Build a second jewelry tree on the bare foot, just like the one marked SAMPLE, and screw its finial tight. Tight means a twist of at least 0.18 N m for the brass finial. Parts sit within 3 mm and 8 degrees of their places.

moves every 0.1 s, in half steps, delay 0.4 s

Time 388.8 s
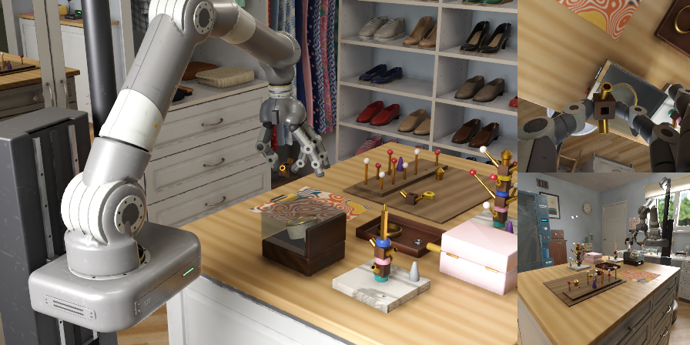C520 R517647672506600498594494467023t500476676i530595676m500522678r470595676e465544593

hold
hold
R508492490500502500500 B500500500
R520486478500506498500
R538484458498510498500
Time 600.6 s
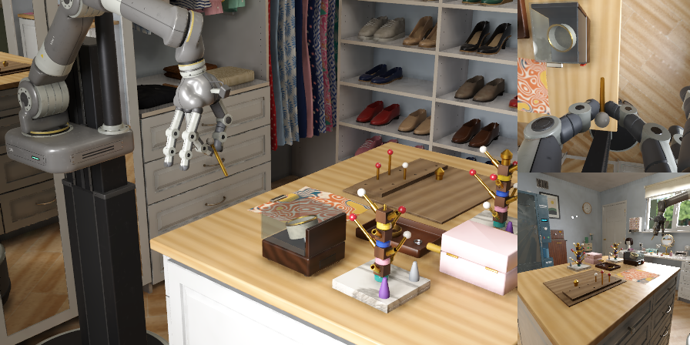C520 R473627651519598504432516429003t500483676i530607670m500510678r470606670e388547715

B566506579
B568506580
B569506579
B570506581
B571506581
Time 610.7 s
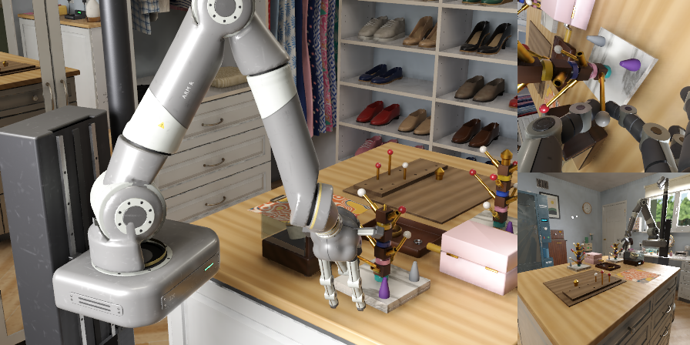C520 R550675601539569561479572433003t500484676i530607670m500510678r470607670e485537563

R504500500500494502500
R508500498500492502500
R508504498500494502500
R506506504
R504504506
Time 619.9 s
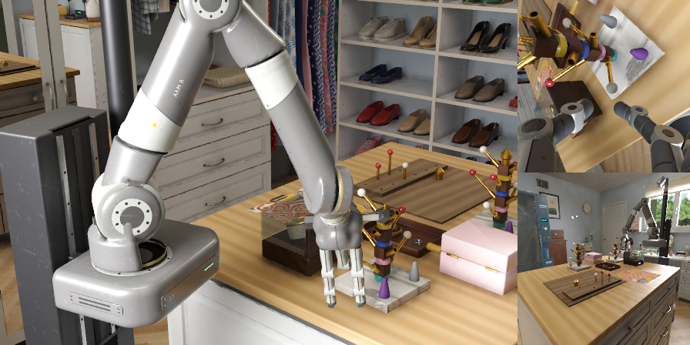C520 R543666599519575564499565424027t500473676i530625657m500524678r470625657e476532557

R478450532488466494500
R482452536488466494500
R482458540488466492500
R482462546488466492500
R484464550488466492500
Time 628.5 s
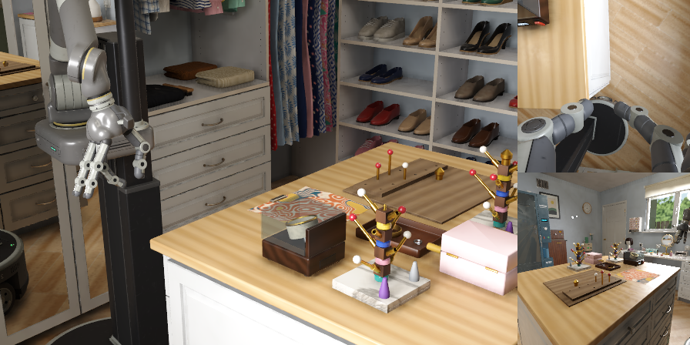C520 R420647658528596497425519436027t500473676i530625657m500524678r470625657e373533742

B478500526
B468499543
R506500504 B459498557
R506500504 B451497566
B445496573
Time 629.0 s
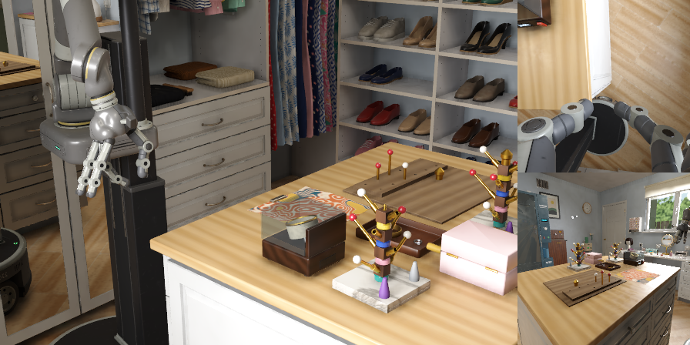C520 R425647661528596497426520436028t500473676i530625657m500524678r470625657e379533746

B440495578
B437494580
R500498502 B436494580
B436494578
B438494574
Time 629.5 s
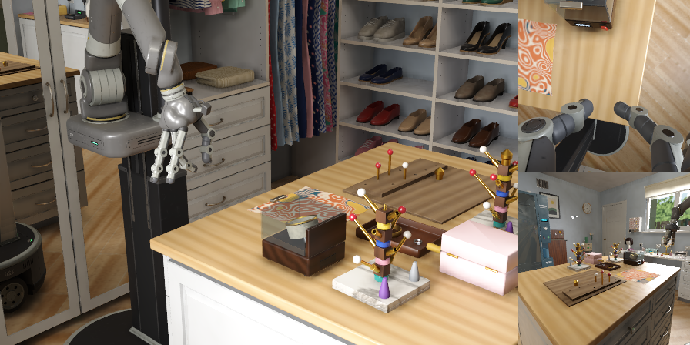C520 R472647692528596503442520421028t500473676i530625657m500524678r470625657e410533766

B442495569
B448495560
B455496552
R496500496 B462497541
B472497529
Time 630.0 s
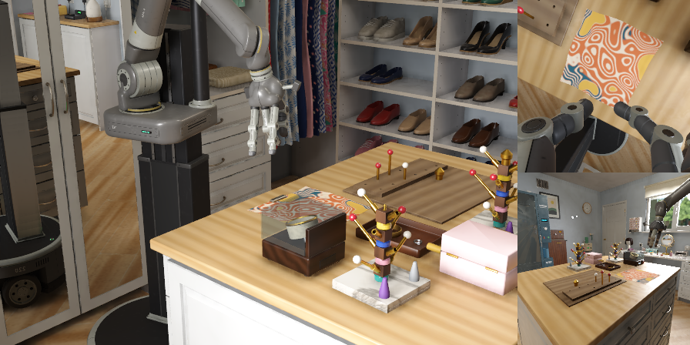C520 R525647755525596512470519407028t500473676i530625657m500524678r470625657e440533801

B482498518
R496500494 B493498506
hold
hold
hold
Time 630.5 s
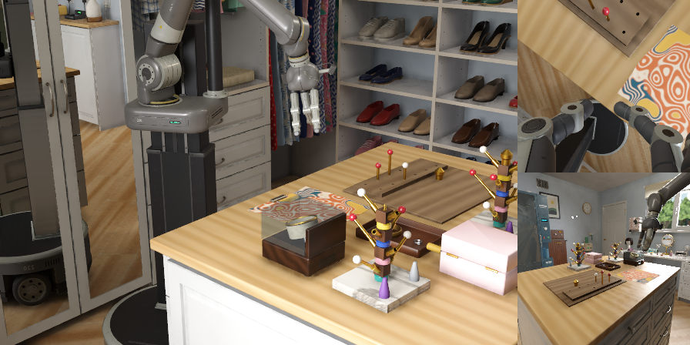C520 R543647789523596515484519403028t500473676i530625657m500524678r470625657e452533823

hold
hold
hold
hold
hold
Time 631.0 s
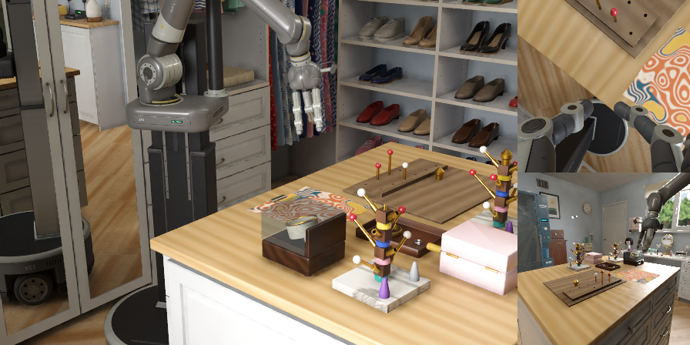C520 R542647789523596515484519403028t500473676i530625657m500524678r470625657e452533823

B501500502
B506500511
B514500525
R500500498 B522501542
R500500500 B529502557
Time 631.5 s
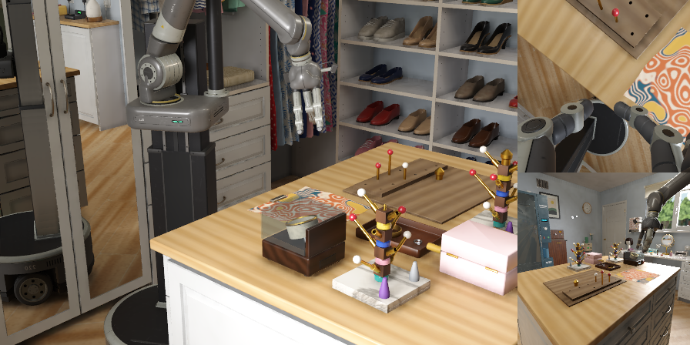C520 R543647790523596515484519403028t500473676i530625657m500524678r470625657e452533823

B534503568
B538503576
R500500500 B541504580
B542505582
R502500502 B542505580
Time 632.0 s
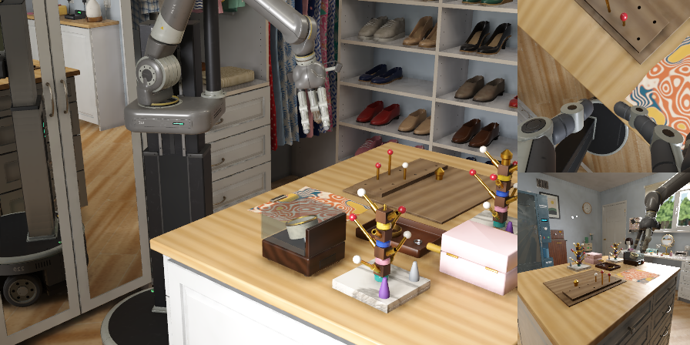C520 R547647794521596518495519402028t500473676i530625657m500524678r470625657e454533815

B541504574
B538504567
B534504559
R498500500 B528503548
B521503534
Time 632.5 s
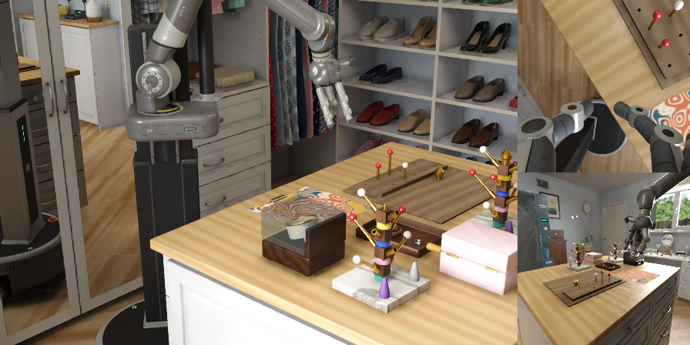C520 R558647812515596523526519405028t500473676i530625657m500524678r470625657e462533804

B513502520
R500498500 B505502506
R500500498
hold
hold
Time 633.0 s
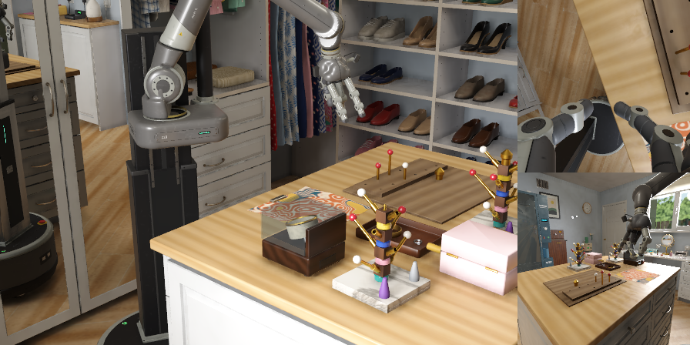C520 R562647821511596526541519411028t500473676i530625657m500524678r470625657e468533798

hold
R506496496498494500500 B500500500
R516494490496488500500
R528502482492480500500
R536508478488472502500
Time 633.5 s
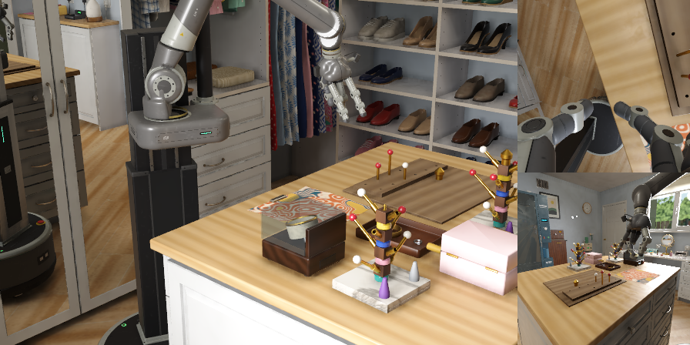C520 R562647821511596526541519411028t500473676i530625657m500524678r470625657e468533798

R542512476488468502500
R544514474486466500500
R540514474486466500500
R538514478486466500500
R538516478486464500500
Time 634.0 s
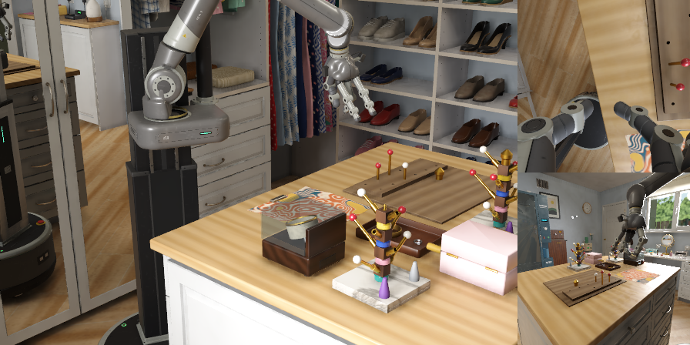C520 R570648816505598519559513420028t500473676i530625657m500524678r470625657e477538797

R538516478486464502500
R538516478486466502500
R536516478486466500500
R536518478486464500500
R536518478486464500500
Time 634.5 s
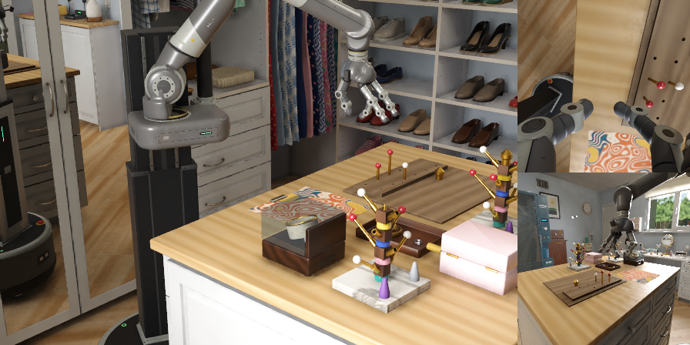C520 R581652809499600507583504444028t500473676i530625657m500524678r470625657e490546798

R536518478484466500500
R536520478484466500500
R534522478486464500500
R534524478486464500500
R534528478486466500500
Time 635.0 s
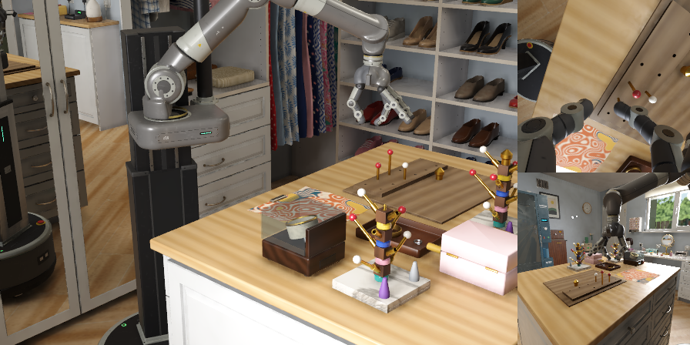C520 R590657803498600495596500472028t500473676i530625657m500524678r470625657e499556799

R534532480486466500500
R528534484488468498500
R518536488488472498500
R508530494492482500500
R502522498496492500500
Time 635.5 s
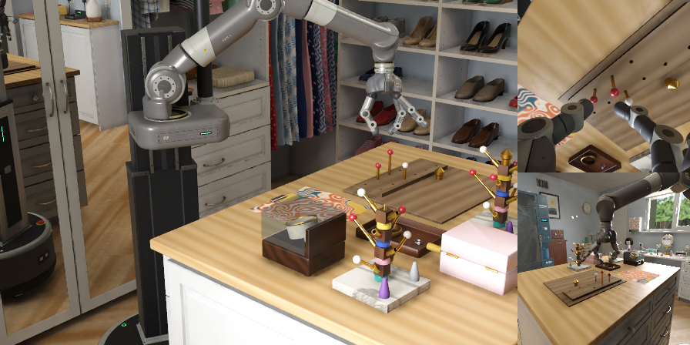C520 R600663797501598481600500505028t500473676i530625657m500524678r470625657e507565800

R500512500
hold
hold
hold
R500520498500500498500
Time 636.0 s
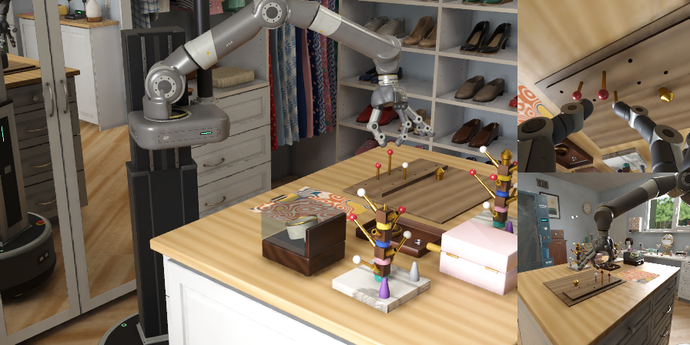C520 R604672795505597475597501523028t500473676i530625657m500524678r470625657e509568802

R498540498
R498554500500500498500
R500556500
R500548500
R500536500
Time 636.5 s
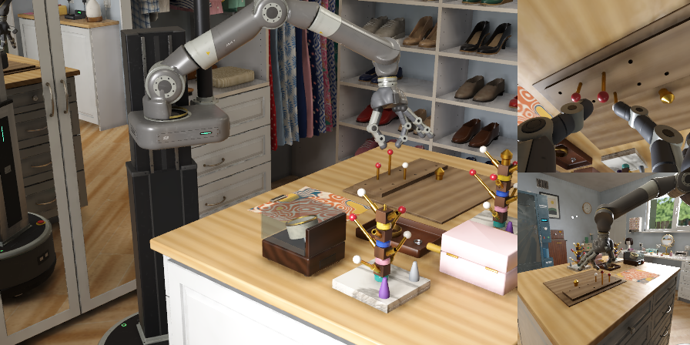C520 R604676795506597475597500523028t500473676i530625657m500524678r470625657e510570801

R500522500
R498512500
R498504500
hold
hold
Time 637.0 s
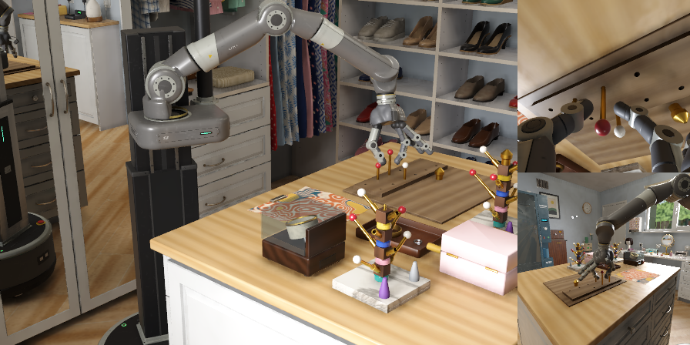C520 R604687795507597475597499523028t500473676i530625657m500524678r470625657e513575802

Rt500505500m500495500
hold
Rt500505500m500494500
Rt500505500m500494500
Rt500505500m500494500
Rt500505500m500494500
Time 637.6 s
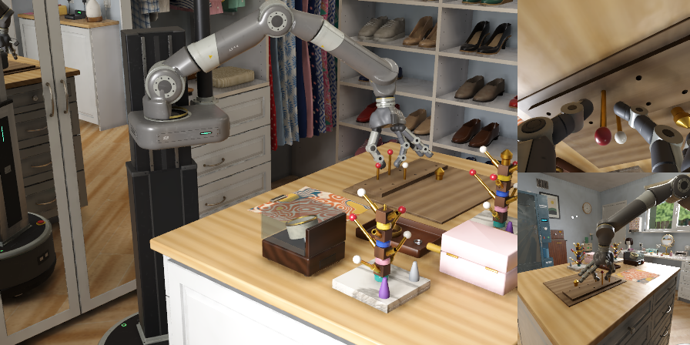C520 R604689795507597475597499523024t500475676i530625657m500522678r470625657e513575802

Rt500505500m500494500
Rt500505500m500494500
Rt500505500m500494500
Rt500502499m500496498
Rt500504498i500496503m500492496r500498502
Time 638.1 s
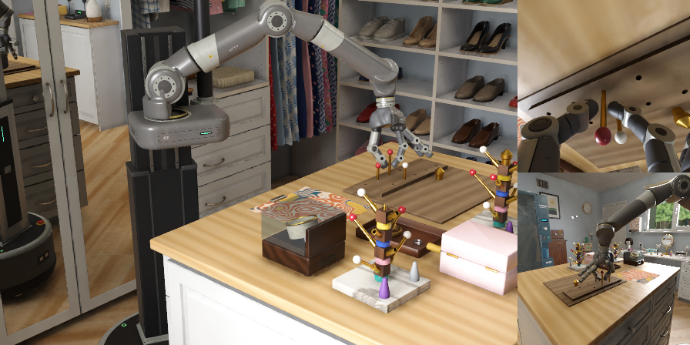C520 R604688795507597475597499523009t500482676i530625657m500514678r470625657e513575802

Rt500507497i500493506m500488494r500493506
Rt500507496i500493506m500488494
R500488500t500508497i500492506m500487495r500492507
R500476500i500492506r500492506
R500466500i500492506m500488495r500492506
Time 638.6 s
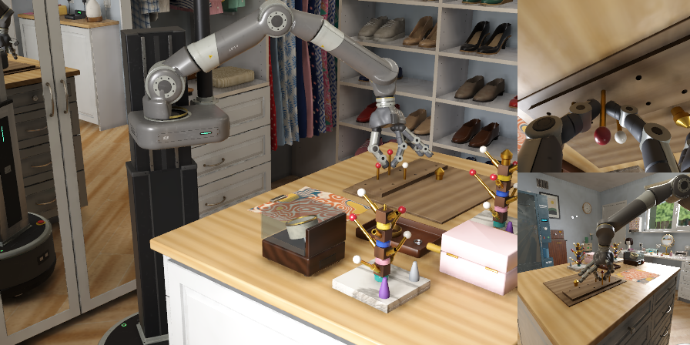C520 R604689795507597475597499523003t500484676i530622659m500511678r470623659e513575802

R498466500i500492505r500492506
R500478500i500492505r500492505
R500492500i500492505r500495503
Ri500492505r500498501
Ri500492504r500497502
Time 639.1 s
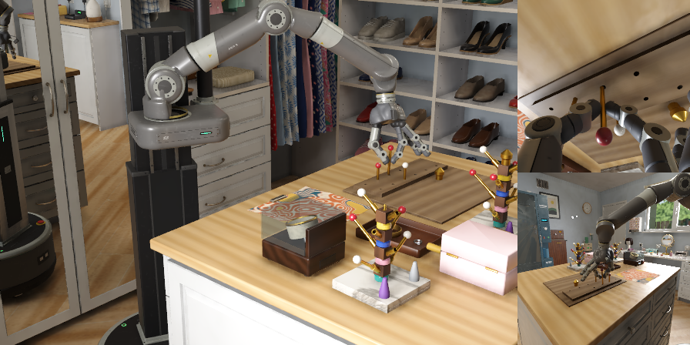C520 R604682795507597475597499524003t500485676i530610668m500511678r470611668e511572802

R498498500502502500500i500494503r500496502
R496486506504502500500i500495502
R494472516508502500500i500496502
R490456536514504500500r500497501
R486444550520506502500r500496502
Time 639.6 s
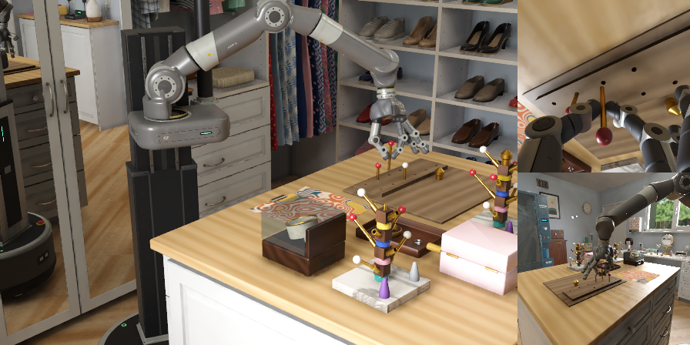C520 R604681795507597475597499523003t500485676i530599674m500511678r470605672e511571801

R482436560524506502500
R480432568528508502500r500496502
R480430570530510502500
R480432570530510504500
R478432570532510504500
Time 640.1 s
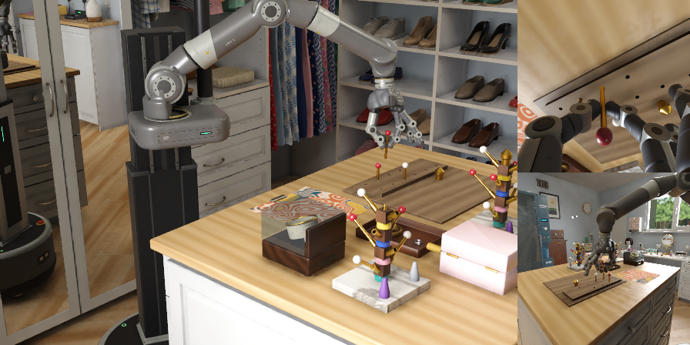C520 R601669806505599489598497519003t500485676i530595677m500511678r470599675e506564799

R478432572534508502500
R478432572532508502500
R480432572532510504500
R480434572532510504500
R480436570530508502500
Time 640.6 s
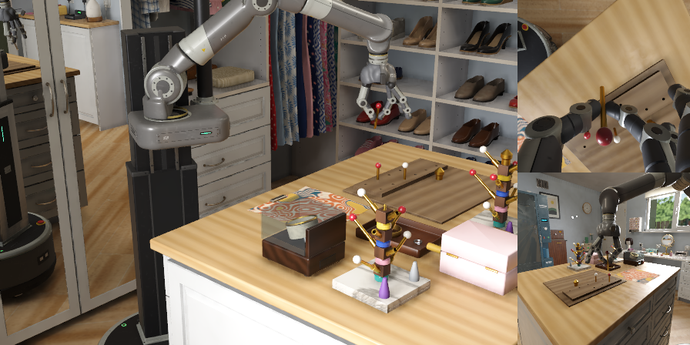C520 R595652824504599514599495509003t500485676i530594677m500511678r470596676e499555795

R480442564526506502500
R484450556520506502500
R490466538514504502500
R494480520510502502500
R496490508
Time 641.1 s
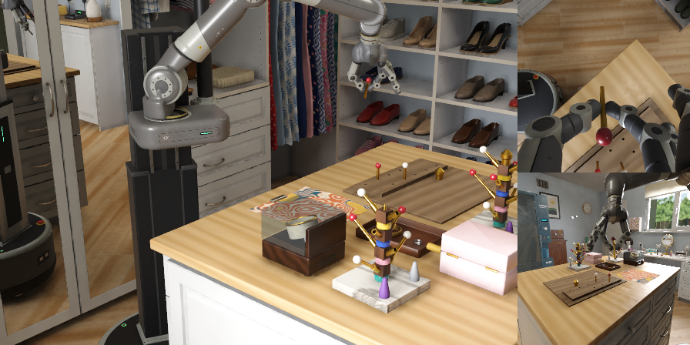C520 R590634844504591541600495500003t500485676i530594677m500511678r470596676e493549792

hold
hold
hold
B500500499
B496500493
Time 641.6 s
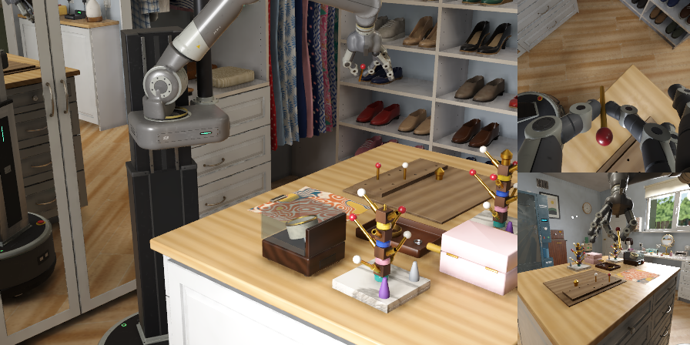C520 R587627852504587549600497497003t500485676i530594677m500511678r470596676e491548792

B489500481
B481501468
R498498500 B474501456
B467501446
R500500500 B463502437
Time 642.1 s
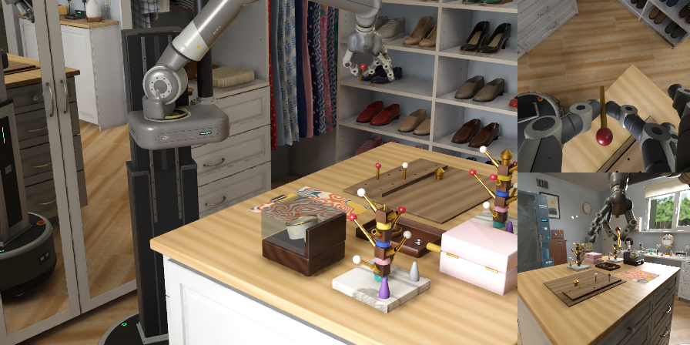C520 R588627848506587549600497493003t500485676i530594677m500511678r470596676e490548792

R500500500 B460503430
B458503428
B457503429
B458503430
B461502434
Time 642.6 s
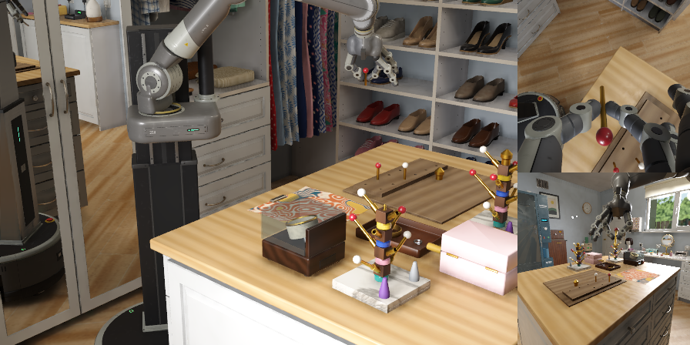C520 R588627830516587547596497473003t500485676i530594677m500511678r470596676e480548795

B466502442
B471502450
B477501462
R500500502 B485501475
B493500487
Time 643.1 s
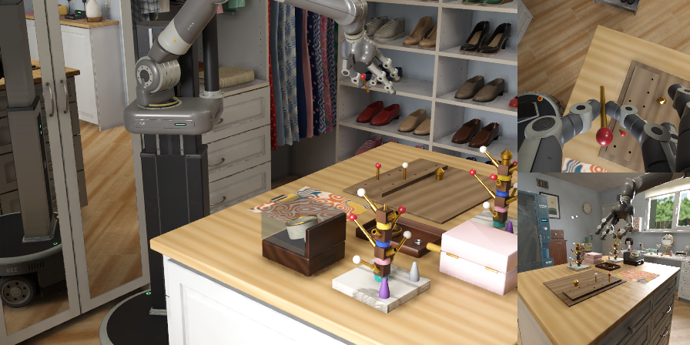C520 R583627806528587541585497447003t500485676i530594677m500511678r470596676e470548802

R500500500 B502500492
B512500486
B522500472
B531499459
R496498492 B540498448
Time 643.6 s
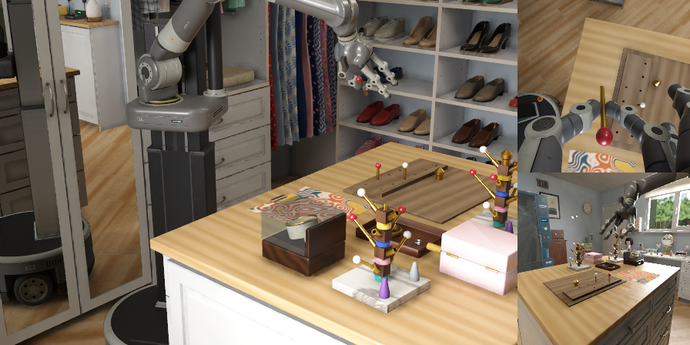C520 R580627801531587539581497442003t500485676i530594677m500511678r470596676e467548805

R496498494 B548498440
B554497434
R496500498 B558496428
R496498498500502498500 B562496425
R496498500 B563496425
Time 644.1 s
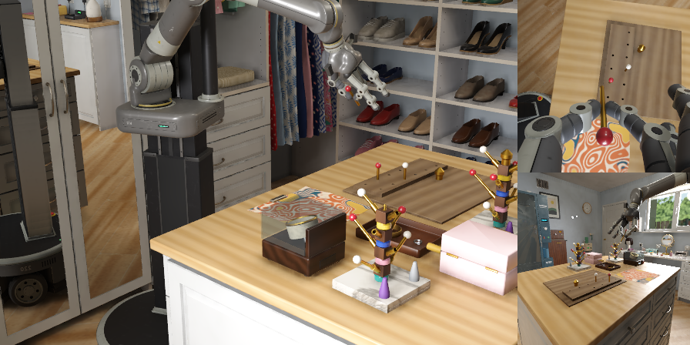C520 R563627759536587533571497430003t500485676i530594677m500511678r470596676e452548781

B562495424
B560495426
B556496434
B550497441
B543497449
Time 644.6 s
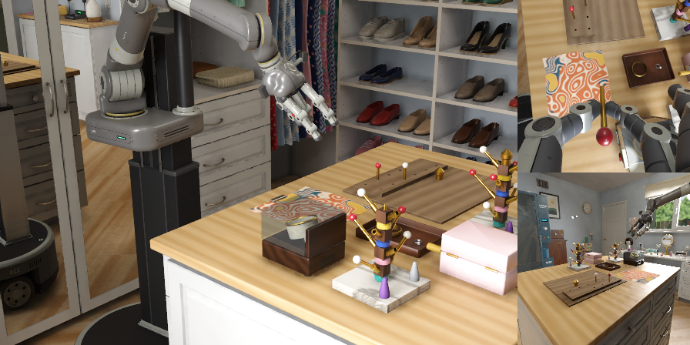C520 R516627691545587521547497412003t500485676i530594677m500511678r470596676e415548744

R504498504 B535498458
B526499471
R506500506 B516499483
hold
B504499503
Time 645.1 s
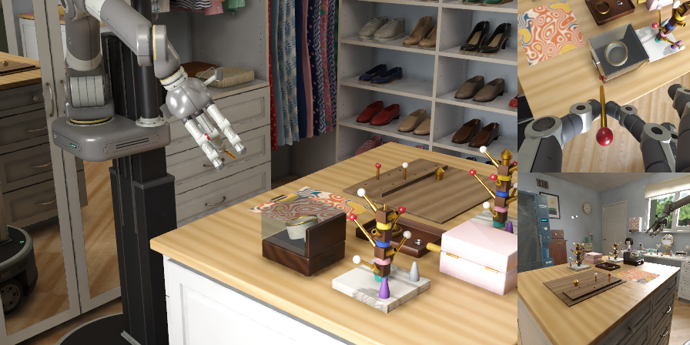C520 R468627649549587511527497404003t500485676i530594677m500511678r470596676e381548723

R504498502 B508499510
R498500498500498502500 B515499517
B521500524
R500500500 B526500532
B531500539
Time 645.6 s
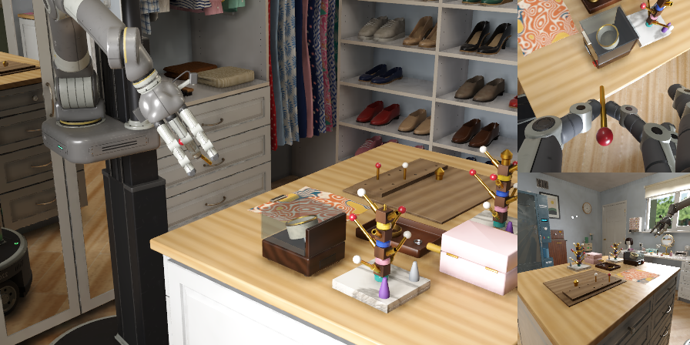C520 R462627645549587510526497404003t500485676i530594677m500511678r470596676e375547720

R500498502 B537501546
B542502552
B547502556
B551503560
R500500500 B555503566
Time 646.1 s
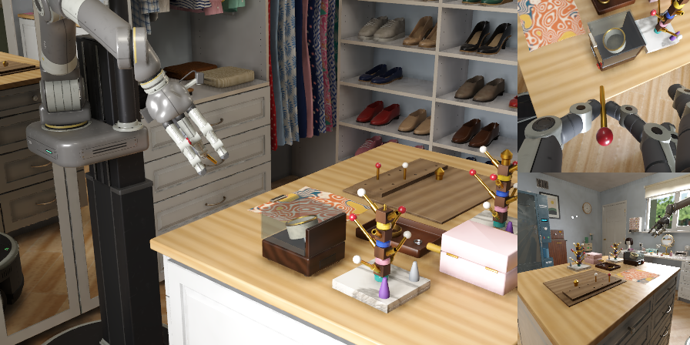C520 R467627647546587517539497408003t500485676i530594677m500511678r470596676e372548711

B559504569
B562505573
B565505576
B568505577
B570506579
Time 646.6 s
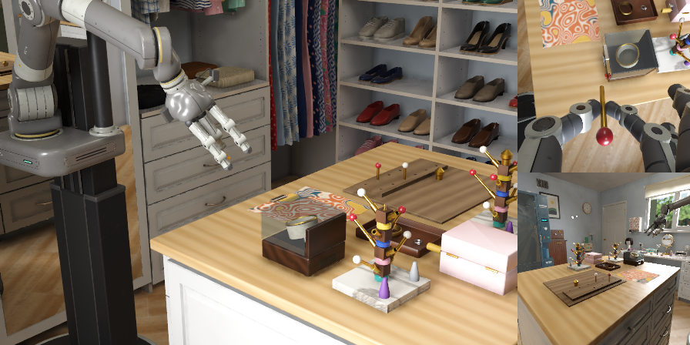C520 R476627654541587527560497420003t500485676i530594677m500511678r470596676e369548693

R500500500 B571506580
B572506580
B572506580
B572506580
B572506580
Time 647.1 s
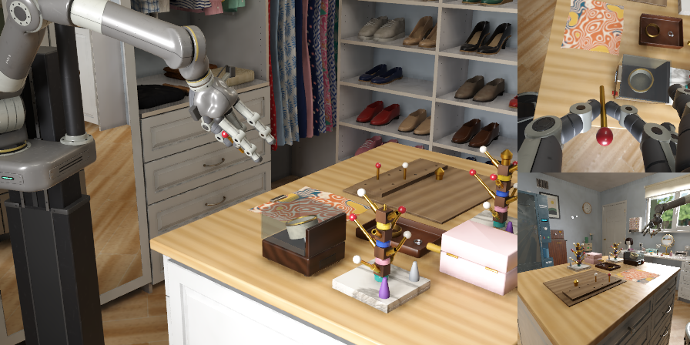C520 R486627664531587538581497442003t500485676i530594677m500511678r470596676e372548670

B572506579
B570506577
B568506574
B565505571
B562505568
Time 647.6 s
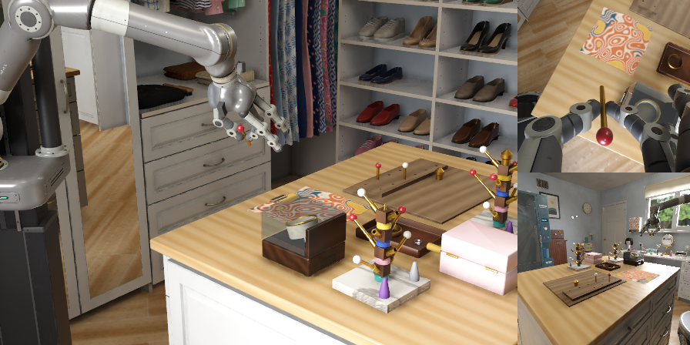C520 R491627676519587545594497467003t500485676i530594677m500511678r470596676e381548647

B559505565
B556504561
R500500500 B552504555
B547503551
B542503545
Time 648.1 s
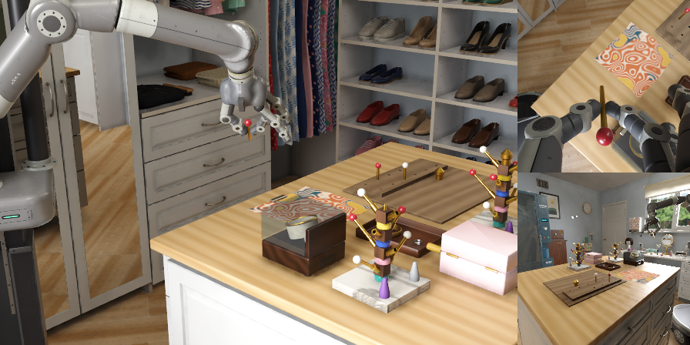C520 R493627689505587549600497495003t500485676i530594677m500511678r470596676e396548630

R500500500 B537502540
B532502533
R500498498 B527502527
R498498500 B522501520
B516501512
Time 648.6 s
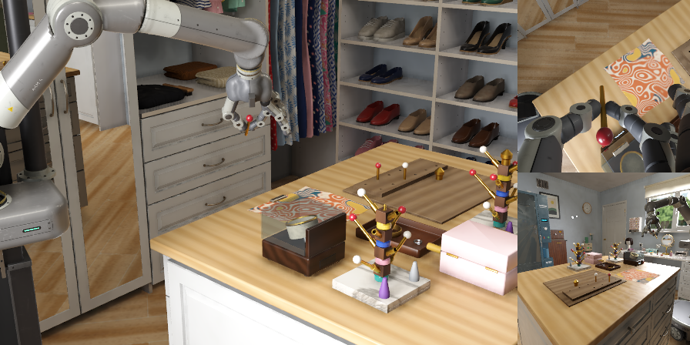C520 R492627698495587549599497516003t500485676i530594677m500511678r470596676e408548621

R500500496 B509501507
B504501503
B505501505
B512501511
B522501515
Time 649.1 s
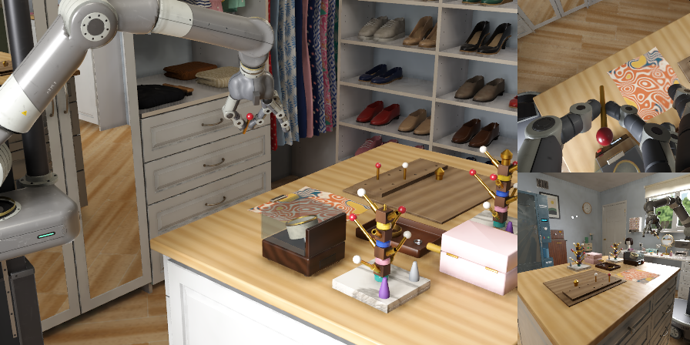C520 R493627699492587548597497523003t500485676i530594677m500511678r470596676e414548617

B532501516
B540501519
R500498498 B548501524
B554501529
B559502533
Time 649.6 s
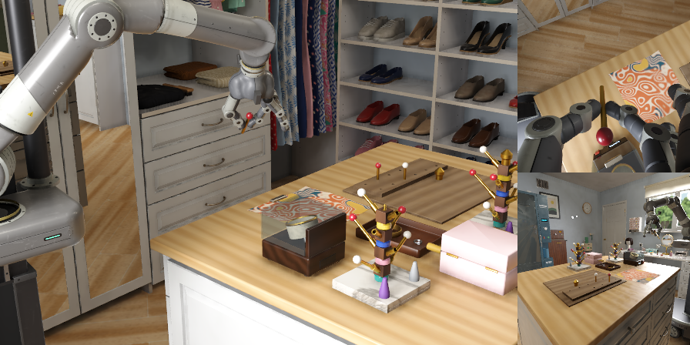C520 R493627701489587548596497528003t500485676i530594677m500511678r470596676e420548614

R502500500 B563502536
R500500502 B566502537
B567501539
B566501540
B564501541
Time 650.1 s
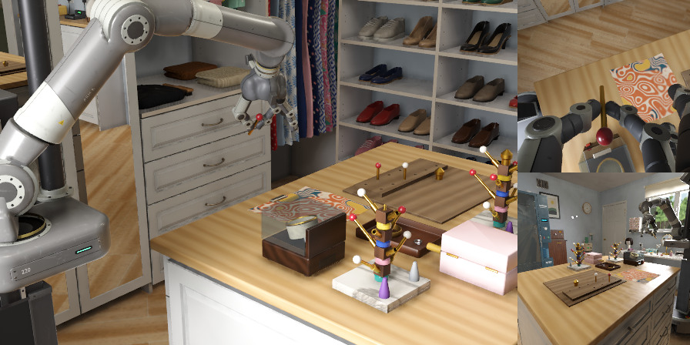C520 R500627696482587545590497543003t500485676i530594677m500511678r470596676e439548600

B561501540
B556501537
B550501533
B543501529
B535500524
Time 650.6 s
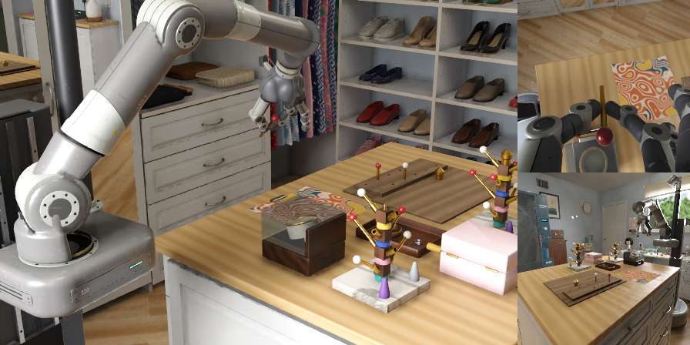C520 R509627692475587542583497556003t500485676i530594677m500511678r470596676e464548588

R498500500 B526500517
R500500498 B517500512
B507500507
hold
hold
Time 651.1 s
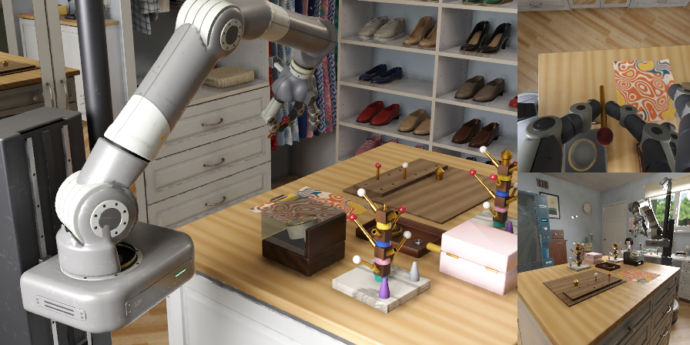C520 R513627691471587540578497563003t500485676i530594677m500511678r470596676e479548582

hold
hold
hold
hold
R500488488
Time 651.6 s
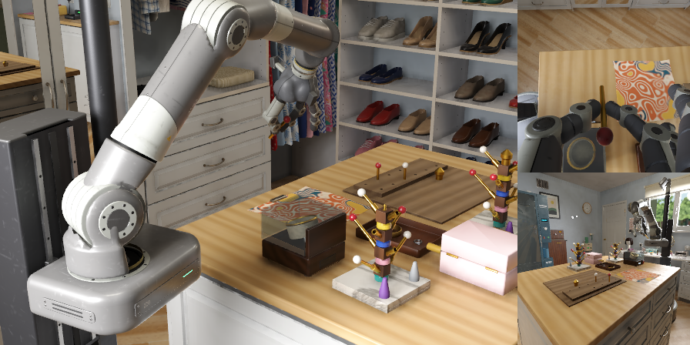C520 R513627691471587539577497564003t500485676i530594677m500511678r470596676e481548582

R504480472
R508480446
R514484422502500502500
R523494406
R531502398502500502500
